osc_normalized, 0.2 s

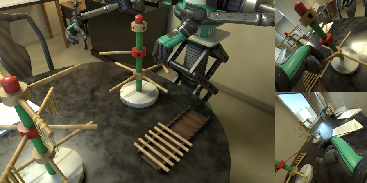R 638 -249 221, -11 96 -27, 99 11 1, 30, tips 15 24 124, 24 69 126, 6 69 125, -10 40 67, -21 39 59. L 481 161 219, 17 -7 -98, -90 40 -19, 8, tips 15 -34 124, 24 -57 125, 6 -57 125, -10 -43 56, -22 -42 51. Base. Camera 1019 674 627, -50 -61 -61, -78 63 0

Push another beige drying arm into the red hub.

[0.000, 0.000, 0.000, 0.000, 0.000, 0.000, 0.38, 0.000, 0.000, 0.000, 0.000, 0.000, 0.000, 0.000, 0.000, 0.000, 0.000, 0.000, 0.000, 0.000, 0.000, 0.000, -0.139, -0.257, 0.055, 0.008, 0.018, -0.129, 1.00, 0.000, 0.000, 0.000, 0.000, 0.000, 0.000, 0.000, 0.000, 0.000, 0.000, 0.000, 0.000, 0.000, 0.000, 0.000, 0.000, 0.000, 0.000]
